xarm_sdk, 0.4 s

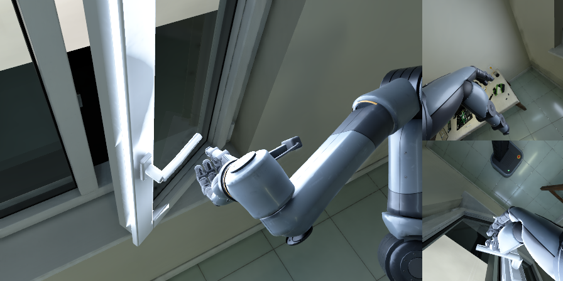R 302 -548 1435, -5 -92 -40, -6 40 -92, 8, tips 17 35 123, 25 59 125, 6 59 125, -14 60 121. L 503 -52 1616, 0 0 -100, -100 0 0, 96, tips 17 13 122, 29 -106 124, 6 -107 125, -18 -107 121. Camera 570 -255 2085, -36 -42 -83, -86 49 13
right.set_servo_cartesian([302.0, -547.9, 1434.6, -113.4, -4.2, 178.6])
right.set_gripper_position(70)
right.move_thumb(16.7, 34.8, 123.5)
right.move_index(24.6, 59.3, 125.0)
right.move_middle(5.6, 59.0, 124.7)
right.move_ring(-13.7, 59.9, 121.4)
left.set_servo_cartesian([502.8, -51.8, 1616.4, 180.0, -0.1, -90.0])
left.set_gripper_position(850)
left.move_thumb(16.8, 12.6, 122.0)
left.move_index(29.1, -105.9, 123.5)
left.move_middle(5.6, -106.9, 124.6)
left.move_ring(-18.0, -107.0, 121.0)

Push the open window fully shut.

right.set_servo_cartesian([300.4, -553.9, 1418.2, -110.5, -8.2, 183.9])
right.move_thumb(16.8, 34.8, 124.0)
right.move_index(24.1, 59.5, 125.1)
right.move_middle(5.6, 59.2, 124.2)
right.move_ring(-13.3, 59.9, 121.4)
left.set_servo_cartesian([502.9, -51.8, 1616.0, 180.0, 0.0, -90.0])
